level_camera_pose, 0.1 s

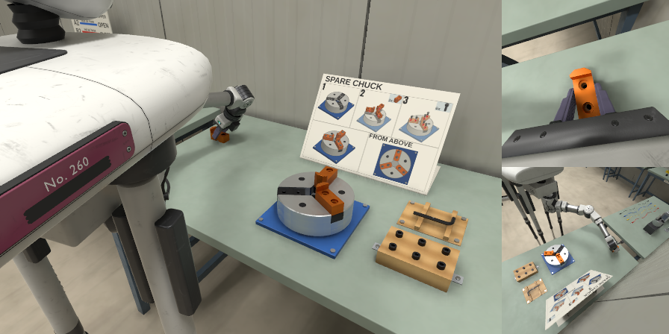R -153 588 1231, -47 80 37, 62 0 79, 34. Base. Camera 1463, -2 52 85, 100 4 0
R462647558453580537562500579034 B500500500

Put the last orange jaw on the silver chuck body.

R462647558453580537562500579000
